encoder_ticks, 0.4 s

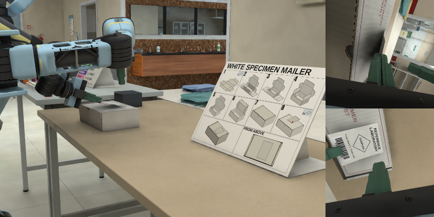R joints 126 13 -76 81 87 -104 -21, 558 -32 179, 9 0 -100, 100 -2 9, 0. L joints 124 8 -111 130 20 -111 29, 470 5 109, 93 -3 -36, 36 -1 93, 0. Torso joints 342. Base. Camera -129 -1355 331, 55 82 -17, 83 -55 0
3478,2192,1180,2967,3037,870,1804,0,3464,2141,788,3524,2277,789,2378,0,342,0,0,2048

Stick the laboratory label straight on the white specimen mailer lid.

3478,2192,1180,2967,3037,870,1804,0,3445,2135,767,3515,2254,788,2388,4,342,0,0,2048
